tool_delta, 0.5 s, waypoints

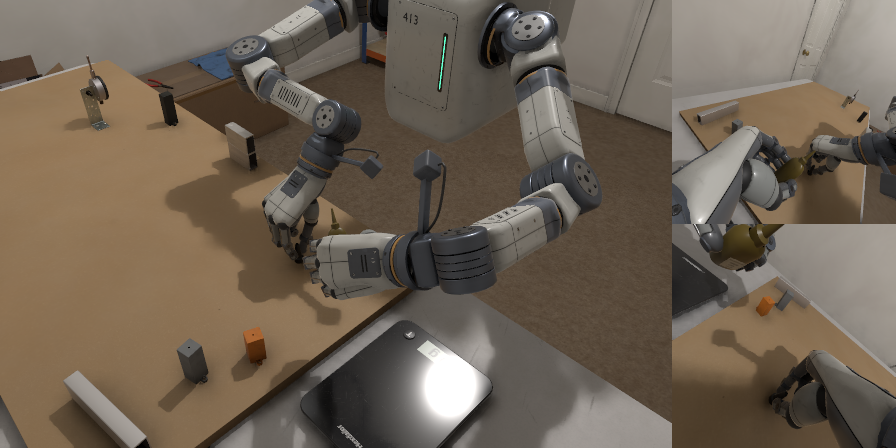R -73 616 686, 0 100 0, -76 0 -65, 0, tips 15 36 124, 17 55 126, 6 44 68, -10 40 60, -21 39 54. L 0 497 556, -10 62 78, 99 -2 15, 22, tips 15 -29 124, 21 -67 125, 3 -66 125, -13 -63 122, -28 -63 109. Camera 641, -1 63 77, 100 1 0

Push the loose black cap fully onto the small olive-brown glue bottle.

R503499458499502501500t502512496i501488496m500501496r500501498l500501497 L500500500500500500485t498480493i500511497m500507498r501504498l500500500
